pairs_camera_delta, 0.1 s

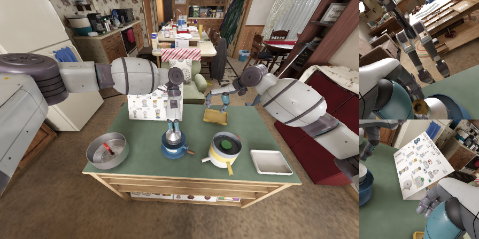R 210 -71 703, -1 71 71, -77 -46 45, 62, tips 21 17 153, 29 99 154, 6 99 154. L -36 43 640, 0 71 70, -15 -70 70, 26, tips 21 -32 153, 31 -80 154, 5 -78 155. Base. Head 0 45. Camera 1458, 0 -71 -71

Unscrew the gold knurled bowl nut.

R: position x=+0 y=+1 z=+0 thumb thumb_x=+0 thumb_y=+0 thumb_z=+0 index index_x=+0 index_y=+0 index_z=+0 | L: position x=-1 y=+0 z=+0 rotation rx=+0.3 ry=-7.2 rz=-7.1 grip=-15 thumb thumb_x=+5 thumb_y=-32 thumb_z=-11 index index_x=-1 index_y=+19 index_z=-7 middle middle_x=+1 middle_y=+12 middle_z=-5 | base forward=+0 left=+0 turn_left=+0.0
